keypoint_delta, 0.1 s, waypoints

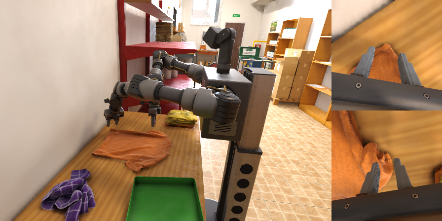R -57 546 1174, 0 100 0, 13 0 99, 27. L -319 549 1153, -25 91 34, 81 0 59, 44. Base. Camera 1414, 2 36 93, 100 -4 0

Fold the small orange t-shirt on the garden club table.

R504542500500501504499501496 L492543510 B499500500
